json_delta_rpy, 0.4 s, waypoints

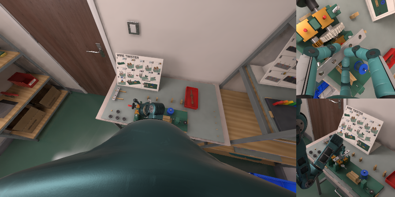R 407 25 153, 55 -6 -84, 30 -92 26, 14, tips 0 -21 152, 5 3 145, -17 10 152. Base. Camera 96 4 824, 50 3 -87, 7 -100 0

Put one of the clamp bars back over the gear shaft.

{"arm": {"position": {"x": -1.2, "y": -3.6, "z": -8.5}, "rotation": {"roll": -0.2, "pitch": 0.2, "yaw": -0.2}, "grip": 0.00, "thumb": {"thumb_x": 0.0, "thumb_y": 9.9, "thumb_z": -4.0}, "index": {"index_x": 0.9, "index_y": 0.9, "index_z": 0.9}, "middle": {"middle_x": 12.1, "middle_y": -9.1, "middle_z": -6.1}}, "base": {"forward": 0.0, "left": -0.1, "turn_left": 0.0}}
